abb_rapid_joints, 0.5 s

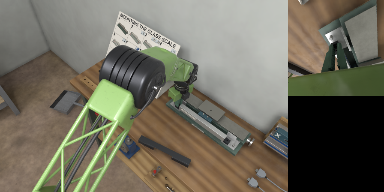R joints 2 60 74 0 46 -67, 1043 -36 912, 0 0 -100, 91 -42 0, 9. Torso joints 755. Base. Camera 363 -242 1851, 54 32 -78, 51 -86 0
MoveAbsJ [2.1,59.9,74.2,-0.1,45.9,-67.0], vmax, fine, tool0;
g_MoveTo 8.7;
Set_torso [754.7];
Set_base [0.0,0.0,0.0];

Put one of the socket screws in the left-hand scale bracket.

MoveAbsJ [2.1,59.7,74.0,-0.1,46.3,-67.0], vmax, fine, tool0;
g_MoveTo 23.7;
